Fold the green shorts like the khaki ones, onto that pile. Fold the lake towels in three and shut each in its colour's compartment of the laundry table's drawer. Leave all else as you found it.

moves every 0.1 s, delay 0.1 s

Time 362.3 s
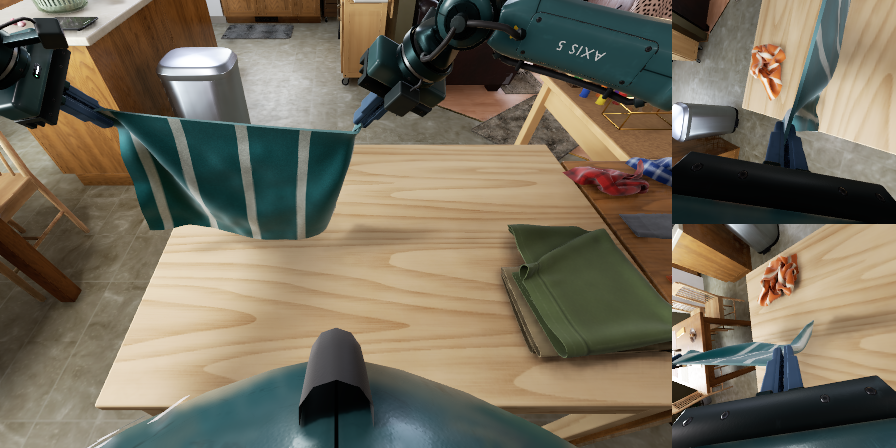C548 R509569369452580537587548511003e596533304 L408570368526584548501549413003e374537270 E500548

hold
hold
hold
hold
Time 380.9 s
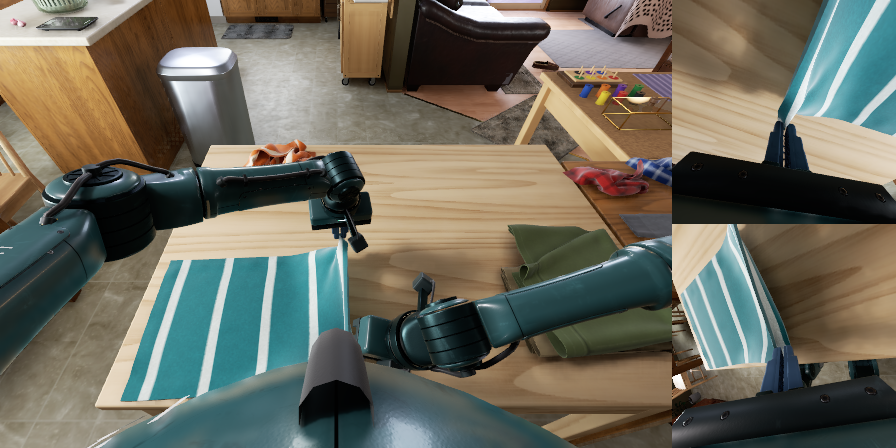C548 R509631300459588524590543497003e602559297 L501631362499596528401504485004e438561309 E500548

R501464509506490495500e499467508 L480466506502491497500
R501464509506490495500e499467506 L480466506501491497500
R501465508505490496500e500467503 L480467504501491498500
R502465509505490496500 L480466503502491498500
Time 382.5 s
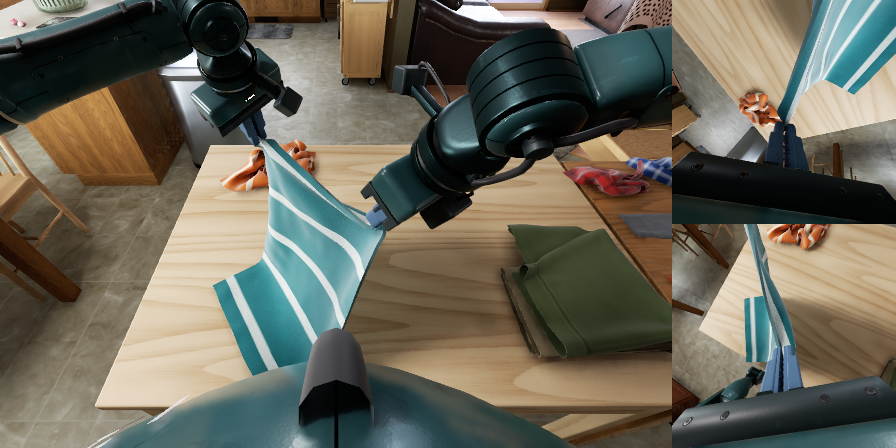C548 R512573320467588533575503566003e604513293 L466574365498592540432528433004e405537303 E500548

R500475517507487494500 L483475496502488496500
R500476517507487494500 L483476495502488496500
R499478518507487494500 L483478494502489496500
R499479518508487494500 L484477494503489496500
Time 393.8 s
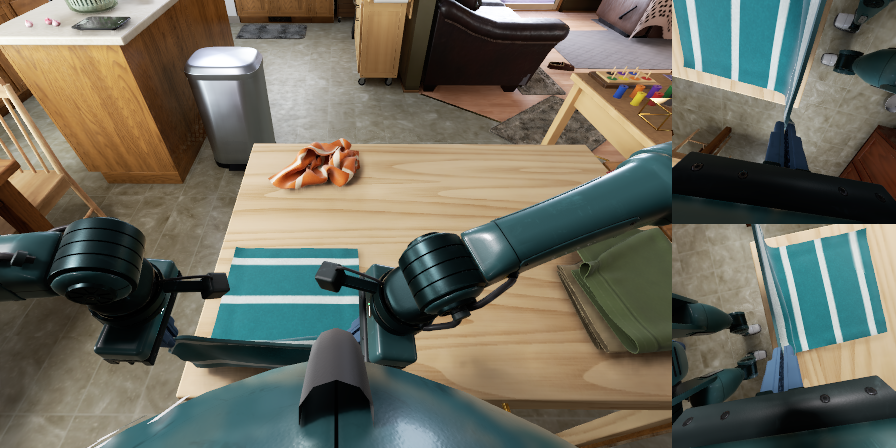C548 R505615297466594508500492600003e594538305 L441613296487599508501508400003e376550272 E500548

hold
R500502498498500499500 L500502499499500499500
R501504496497500498500 L500504499498500497500
R501507495495500496500 L500508499496500495500
R501509496494500495500 L501510499494500494500
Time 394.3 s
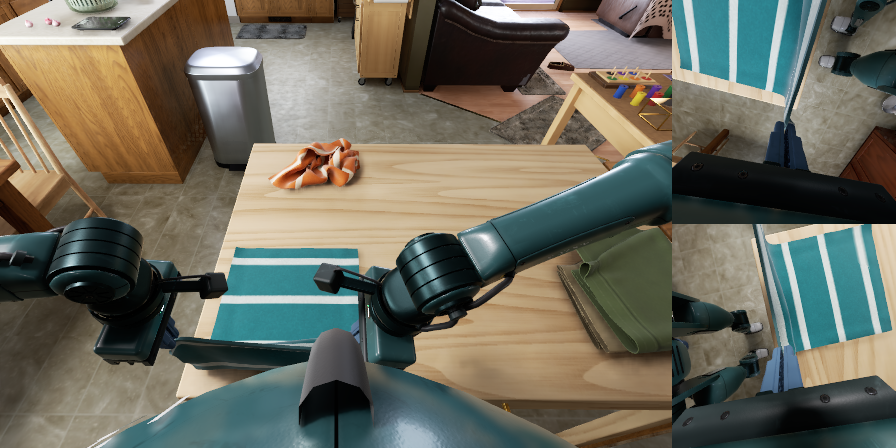C548 R506616295468595505500495600003e593538306 L441615296490599506501506400003e376550271 E500548

R501511499494500496500 L501513502494500495500
R500513502494500498500 L500515505494500496500
R500515506494499499500 L500516510495500498500
R500515510495500500500 L500516514496500499500
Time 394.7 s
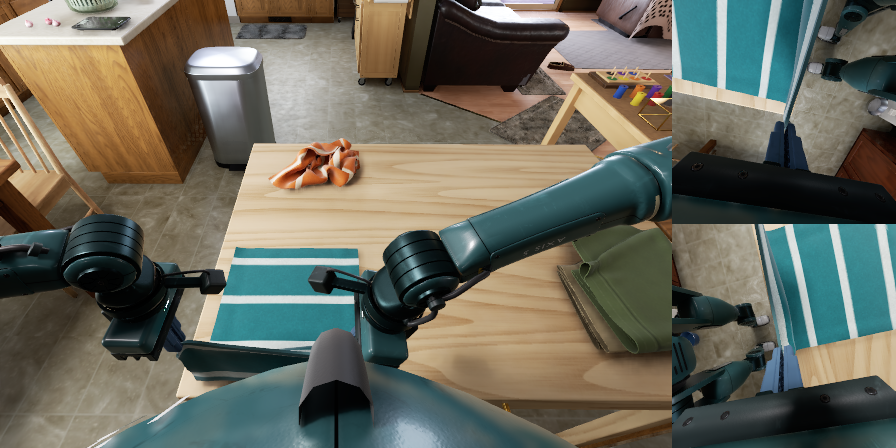C548 R506621296473596497500503600003e590540307 L441621297497600497501497400003e375551270 E500548

R500515512496500500500 L500516515496500500500
R501515512496500500500 L500515514496500500500
R501515512496500500500 L500515514496500500500
R500514513496500500500 L500514515496500500500
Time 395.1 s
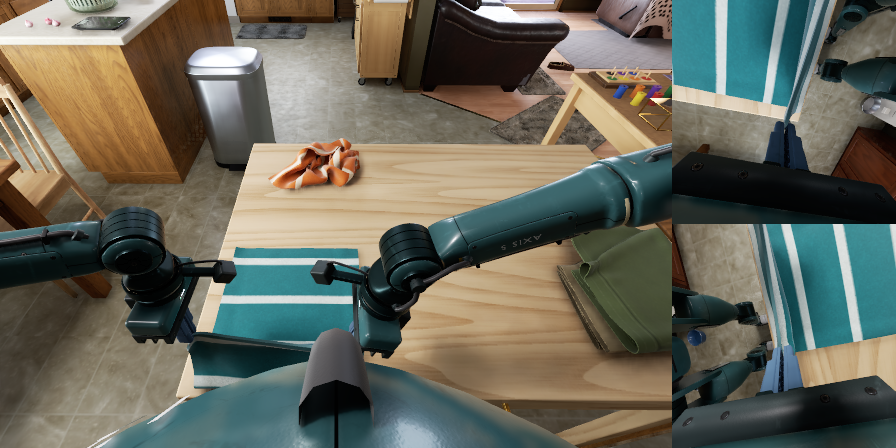C548 R506628301473596491500510600003e589544307 L441627304497599490501490400003e378554274 E500548

R500514514496500500500 L500514515496500500500
R500514514496500500500 L499514515496500500500
R500514514496500500500e493507502 L500515514496500500500
R500514514496500500500 L500515514497500501500
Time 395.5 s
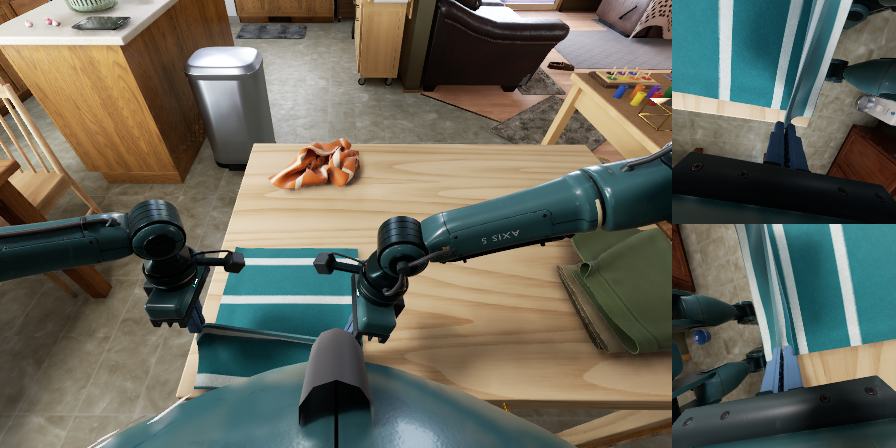C548 R506634306473595485500516599003e588548307 L441634310497599484501484401003e382557279 E500548

R500514514496500500500 L500515514497500501500
R500514514496500500500 L500514514496500500500
R500514514496500500500 L500515514496500500500
R501515514495500500500 L500515514496500500500
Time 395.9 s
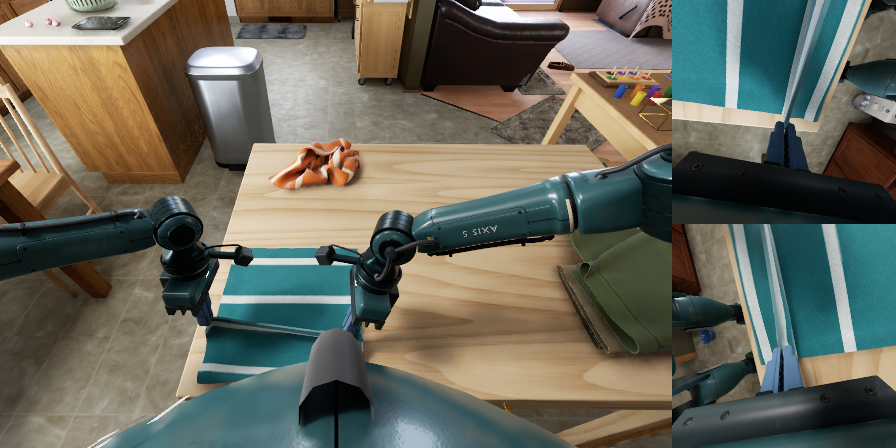C548 R505640313473594479500521598003e585552308 L441640316497598478501478402003e387561283 E500548

R501515513495500500500 L500515513496500500500
R500514513495500500500 L500515514496500500500
R500514513496500500500 L500515514496500500500
R500515513496500500500 L500515513496500500500e516506511
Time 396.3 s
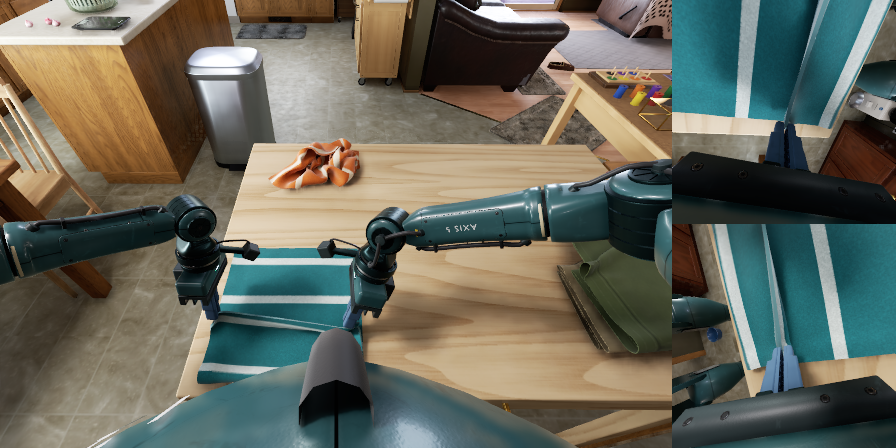C548 R506647319473592472500529596003e582558308 L441647322497596472501472404003e393565288 E500548

R501513512496500500500 L500514511496500500500e516505511
R501511510496500500500 L500511511497500500500
R501509508 L500508508498500500500
R500507506498500499500 L500506505498500500500
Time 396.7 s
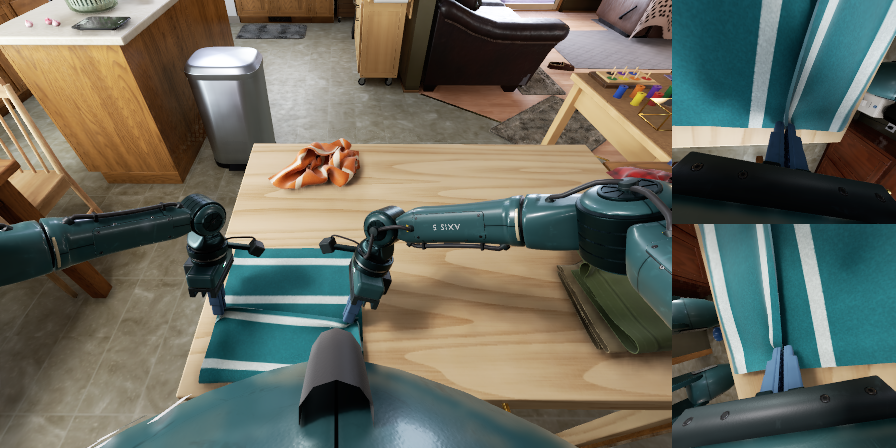C548 R506652323472590467500534594003e577564307 L441652327497594466501466406003e399567292 E500548

L500503503
hold
R501502500501500500500
hold
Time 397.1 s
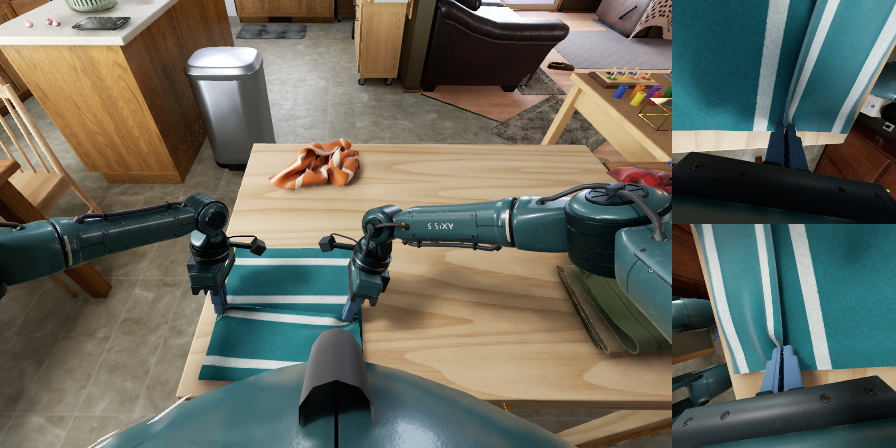C548 R505653324473590465500536593003e575565307 L441653328497594465501465406003e402569294 E500548

R500502501501500500514 L499500500501500500509
R501501503502500500509 L499500502
R500499505504500500513 L500499503502500500513
R500498507504500500500 L501498504503500500500
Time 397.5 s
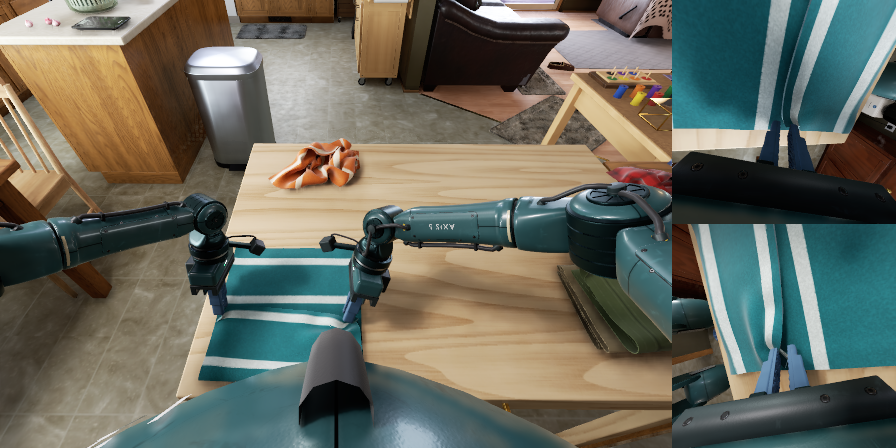C548 R506653325473590467500534594012e575565307 L441653328497594466501466406017e401568293 E500548

R500498506504500500514 L500498504504500500507
R500498507504500500500 L499498504503500501500
R500498507504500500500 L499498504503500501500
hold
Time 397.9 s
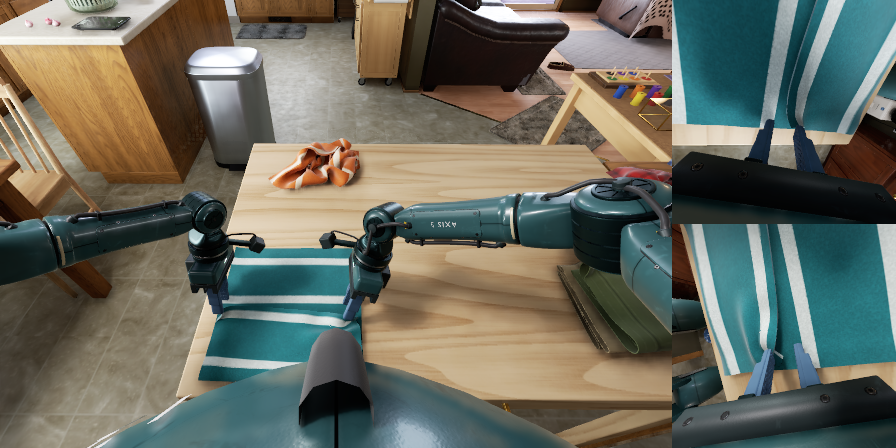C548 R506652328473592473500528596029e576564308 L441652330496596471501471404028e400568293 E500548

hold
hold
R501496502501501500508 L500496503501500500508
R501492506502501499500 L500493506503500499500
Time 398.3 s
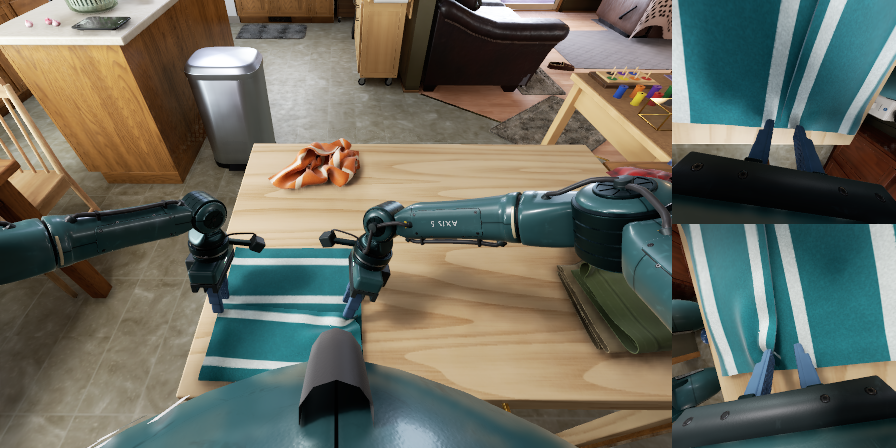C548 R506652329472593474500527596029e576563308 L441652330496596472501472404029e400567293 E500548

R500488510504500499500 L500489510505500499500
R499486512506499500500 L500486512506500499500
R500488516506500500500 L500488516506500499500
R500493519506500499500 L500493519506499498500
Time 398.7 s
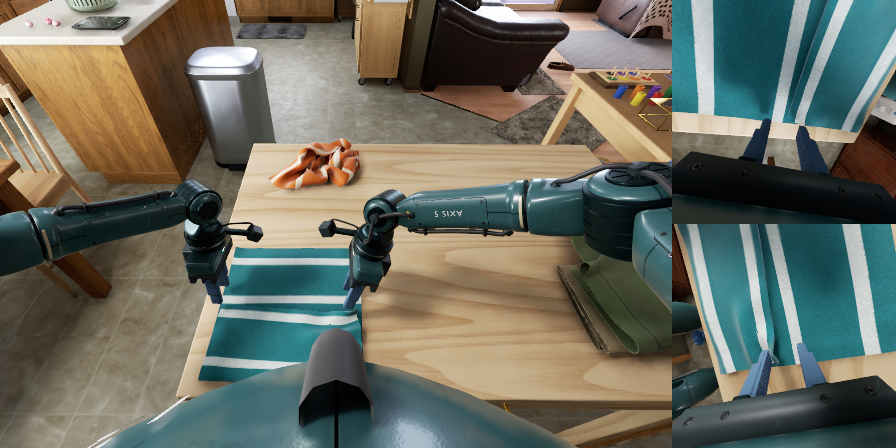C548 R506647333473594481500520598037e577560309 L441647335498598479501479402036e398565293 E500548

R500496521505500498500 L501496522505499498500
R501497522504500497500 L500498523505500498500
R502498524504500497500 L500499523504500497500
R502499524504500498500 L501498523504500497500
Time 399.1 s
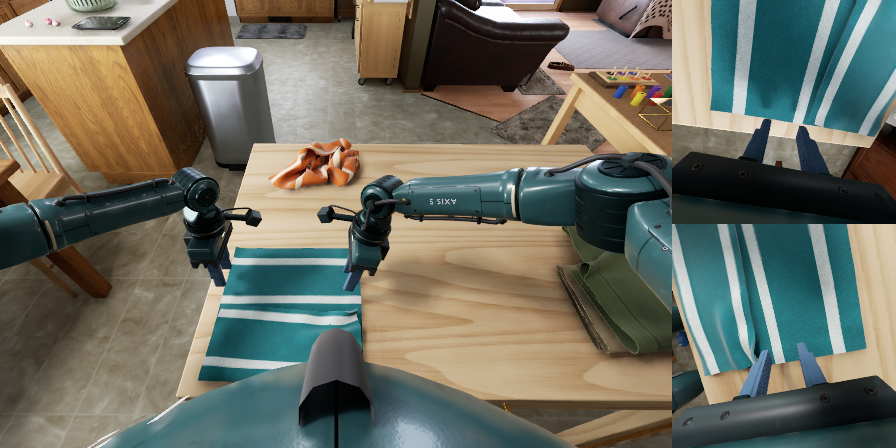C548 R506645342476596487501513599037e574558310 L441646344501599487501487401036e399564294 E500548

R503499525504500498500 L501499524504500497500
R504499525505499497500 L501499525505500497500
R505499526505499497500 L500500526505500497500
R505500527504500498500 L500500527504500497500e514498509
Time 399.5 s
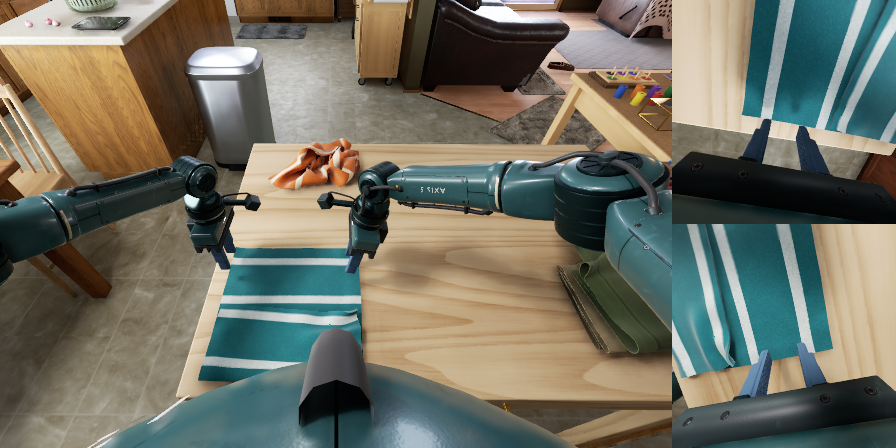C548 R507645353480598493500507600037e569558311 L441645355506600493500493400036e403565296 E500548

R504500526504500498500 L500500526504499498500
R503500523503500498500 L501499523504499498500
R502500518503500498500 L501499517
R502500513 L500500512502500499500
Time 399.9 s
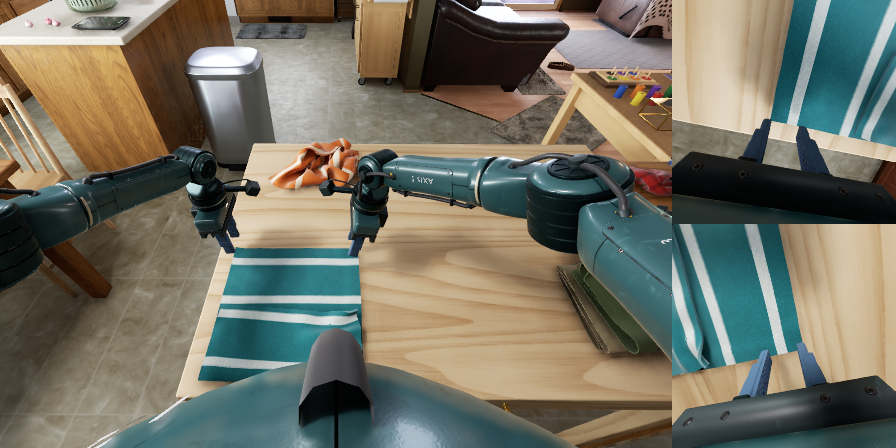C548 R509644364482598498501502600037e562559311 L441645365509600498501498400036e409565300 E500548

R502500507 L500500507
L500500502
hold
hold
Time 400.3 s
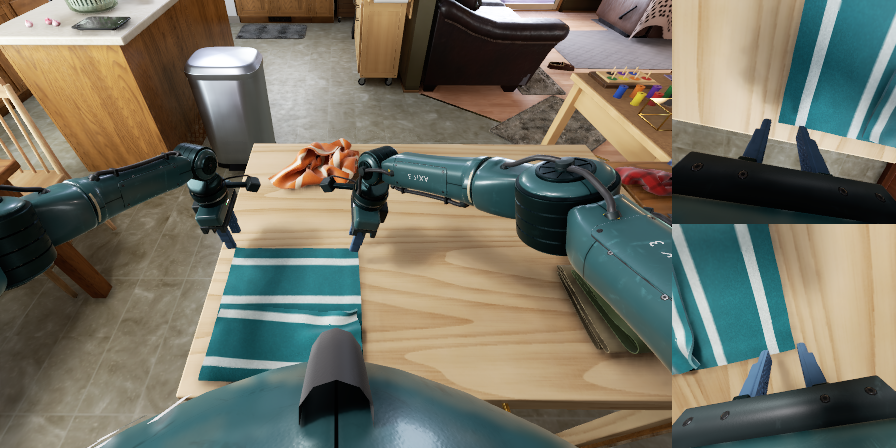C548 R509645366483599499500501600037e559560311 L441645368510600499501499400036e412565301 E500548

R500502501 L500502500
R500505501 L500505500
R500508500 L500508499
R501510500 L501510498
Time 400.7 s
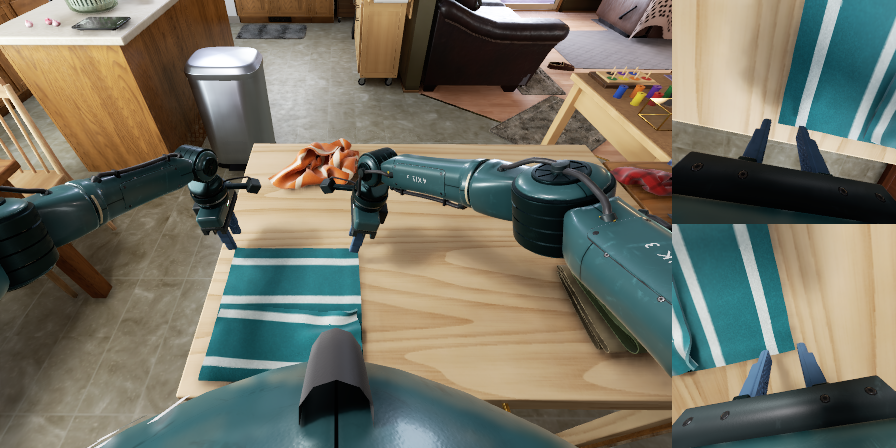C548 R509646366483599499500501600037e559561311 L441646368510600499501499400036e412566301 E500548

R501512500 L501512498
R500513501 L501513498
R500513501 L501513498
R501511500501500500500 L501512498
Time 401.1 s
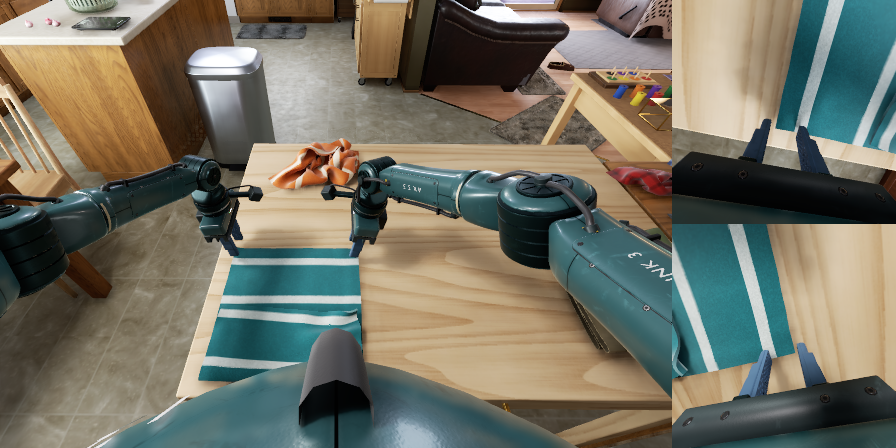C548 R510651367483599499500501600037e556564310 L441651367510600499501499400036e414568301 E500548

R501508501 L501509499
R501506501 L501505500
R499503500 L500502500
hold
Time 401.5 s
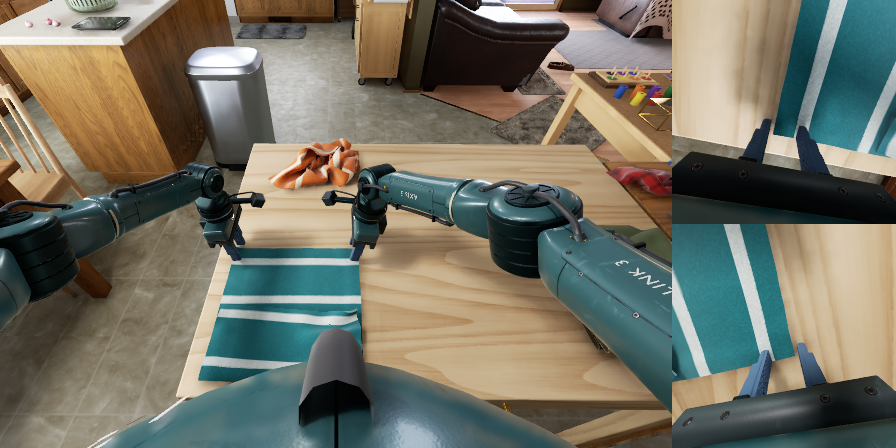C548 R510654367483599500500500600037e554567308 L442655366510600499501499400036e416570301 E500548

hold
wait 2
L500501500
R500501500 L500502500
R500503500 L501503499
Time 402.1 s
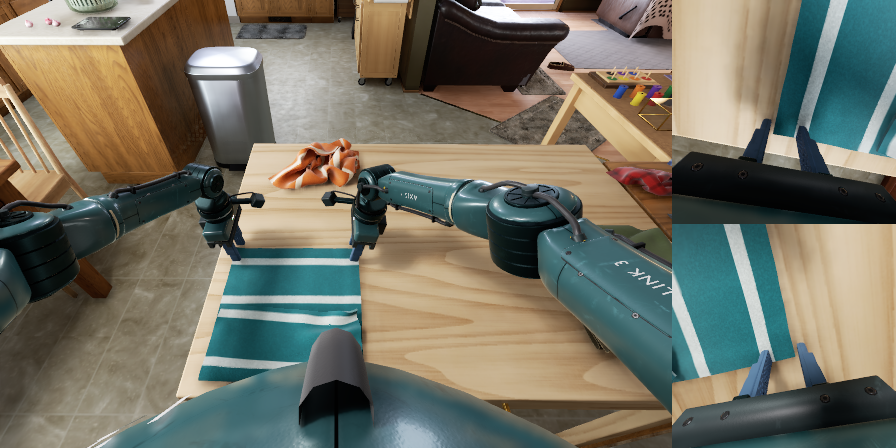C548 R510654367483599500500500600037e553567308 L442655366510600499501499400036e416570301 E500548

R499504500 L501503500
R499504500 L500503500
R499504500 L500503500
R499504500 L501504500
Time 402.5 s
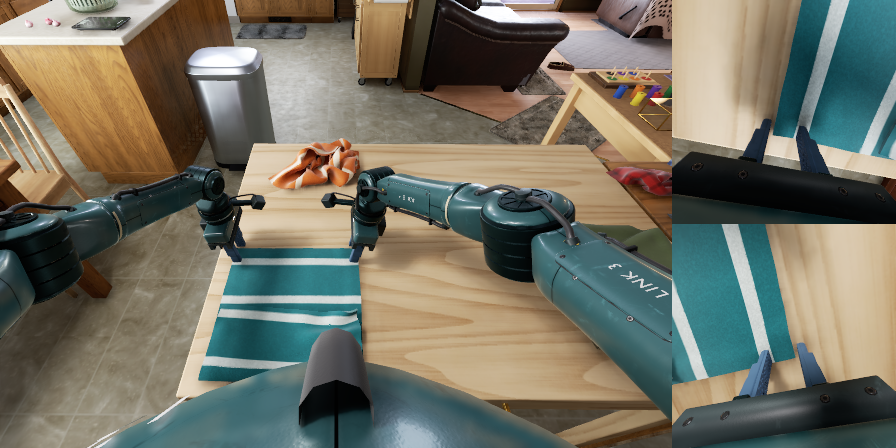C548 R510656367483599500500500600037e552568308 L442656366510600499501499400036e417571301 E500548

L501505500
R500504499500500500494 L500504500500500500495
L500504499
R499504498500500500491 L500504498500500500490
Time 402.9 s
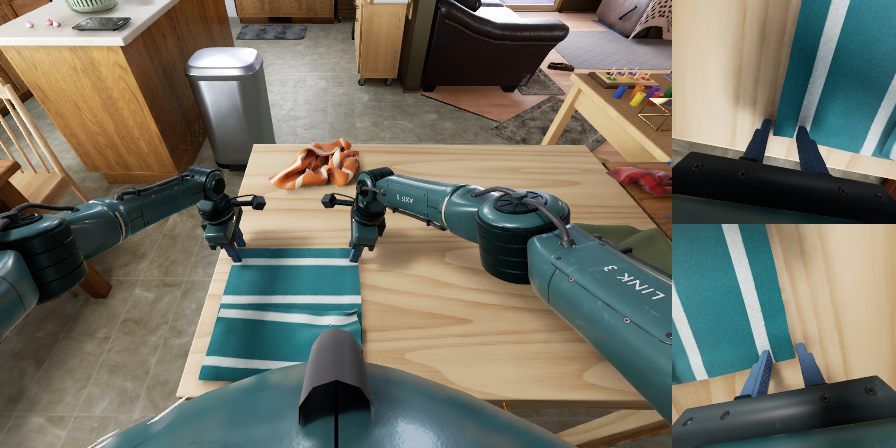C548 R509656367483599500500500600031e551569308 L442657367509600499501499400032e417571301 E500548

R500504499 L500503498
R500503499500500500492 L500504498500500500493
R500503498 L500504498
R501504498500500500496 L500504498500501500493
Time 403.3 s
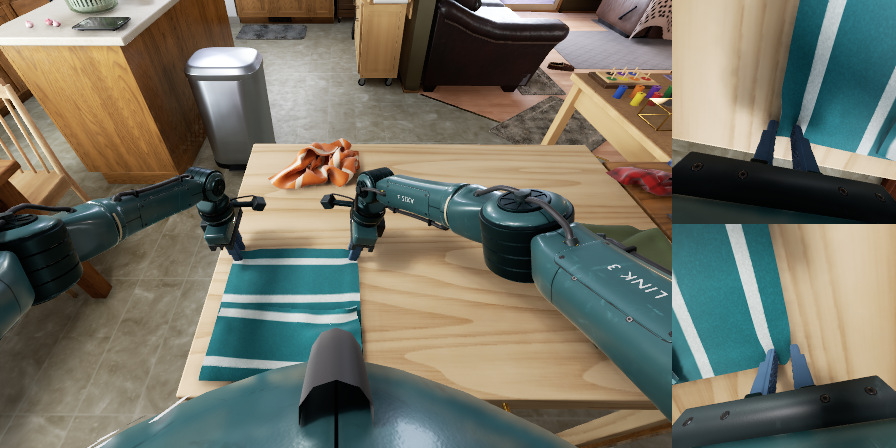C548 R509656366483599499500501600019e552568308 L442656366509600499501499400020e416571301 E500548

R501504498 L500504497
R501504498500500500495 L499503497500500500496
R501504497 L499504497
R501504498500500499497 L499504498500500500497
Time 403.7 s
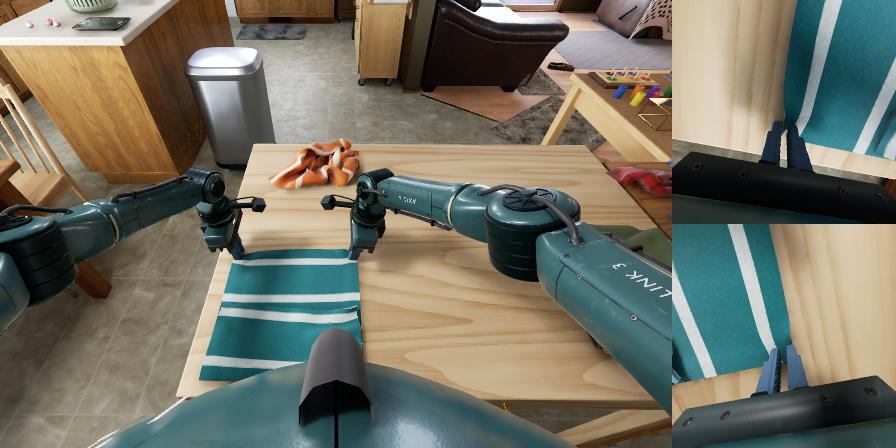C548 R509656366483598500500500600010e553568308 L442656365509600499501499400009e415571300 E500548

R501504497 L499504497
R501504498 L499504498500500500495
R501504497500500500500 L499504497
L499504497
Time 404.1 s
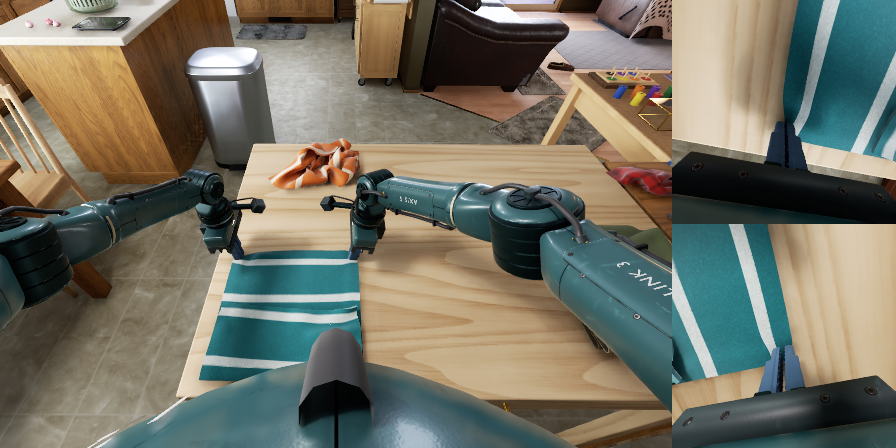C548 R509656365483599500501500600005e554567308 L442656364510600499501499400002e414571300 E500548

R501504497
hold
hold
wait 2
R501501497 L499501497
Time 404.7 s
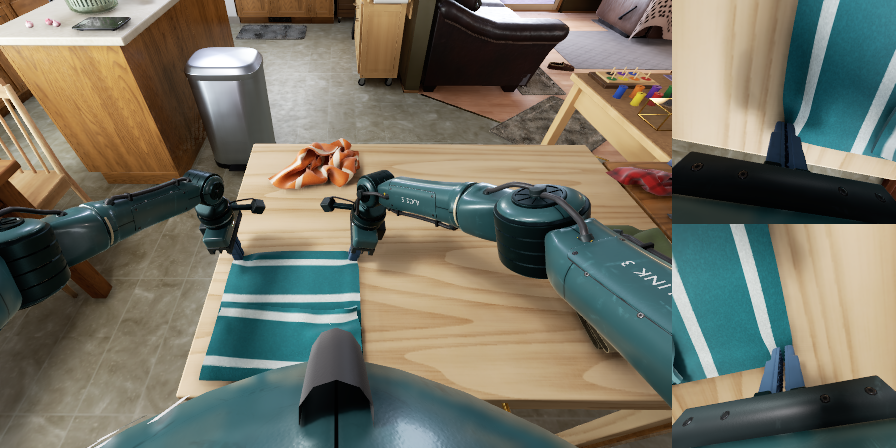C548 R509656364483599500501500600005e556567309 L442656364510600500501500400002e414571299 E500548

R501498495 L499498495
R501493493499500500495 L499492494
R500488492 L500487492499500501500
R500485490 L500484490
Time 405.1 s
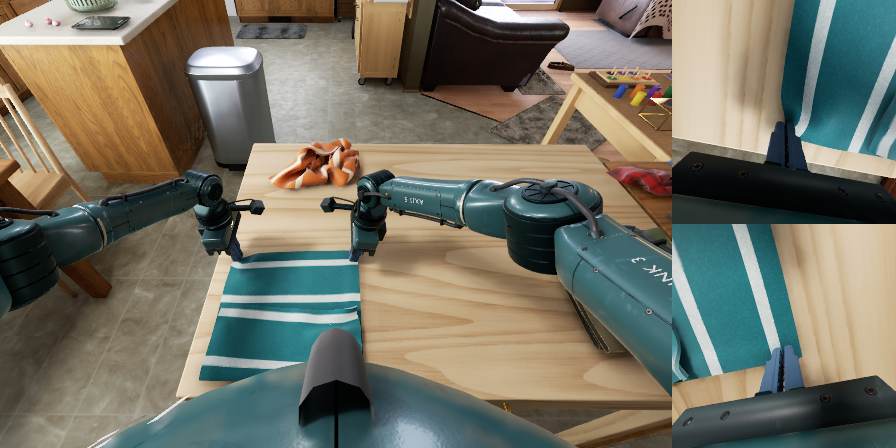C548 R510654362483599500500500600004e559565309 L442655362509600499501499400002e411570298 E500548

R500483488 L501483488
R500504503 L500504503
hold
hold
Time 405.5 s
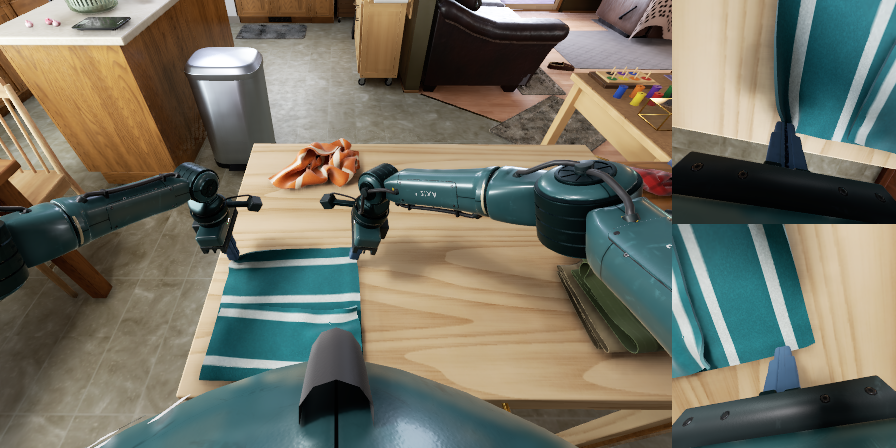C548 R510650361483599500501500600000e563562311 L442651360509600499501499400002e407569298 E500548

hold
hold
hold
hold
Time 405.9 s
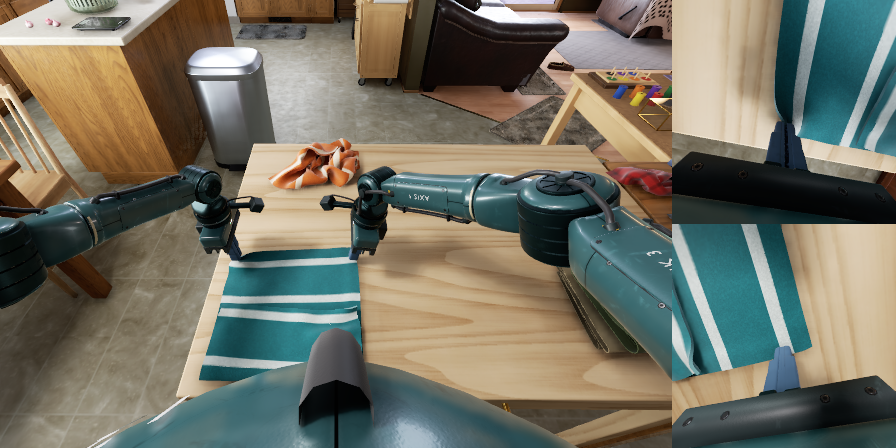C548 R509652361483599499500501600000e561564310 L442652361509600499501499400002e409569298 E500548

hold
R498499500500500499539
R496498501
R493497503500500498500
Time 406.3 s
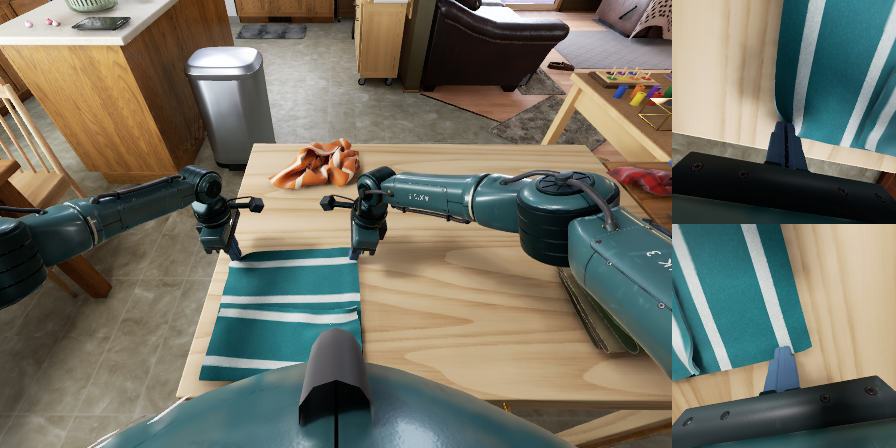C548 R509652361484599499501501600000e561564310 L442653361509600499501498400002e409569298 E500548

R492496505501500497500
R494497507
R497499510500500498500
R498502511500500498500
